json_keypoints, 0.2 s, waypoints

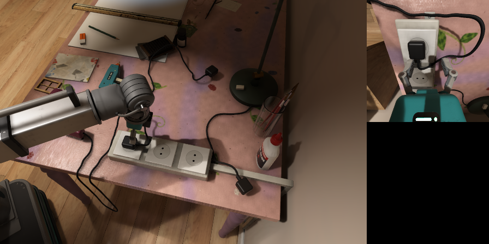R 135 735 86, -11 -12 -99, -75 66 0, 54. Camera 538 642 761, -45 29 -85, 53 85 1
{"arm": {"points": [148.2, 749.6, 204.5, 163.1, 710.7, 86.1, 107.6, 759.7, 86.1]}}

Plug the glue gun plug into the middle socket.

{"arm": {"points": [125.5, 791.6, 204.6, 151.2, 763.4, 84.9, 90.1, 805.3, 84.8]}}
